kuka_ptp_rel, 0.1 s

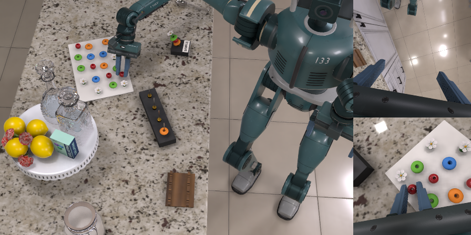R joints 107 112 -104 100 -81 67 -32, 347 -572 32, 47 15 -87, 30 -95 0, 19. L joints 135 35 -98 76 -57 115 -133, 434 206 353, 0 0 -100, 0 100 0, 110. Torso joints 375. Base. Camera 1266 259 1526, -48 -31 -83, -55 84 0

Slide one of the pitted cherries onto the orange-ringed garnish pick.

R: PTP_REL {A1 -0.06, A2 0.00, A3 1.31, A4 0.28, A5 0.07, A6 1.17, A7 0.50}
R: GRIP(11.2)
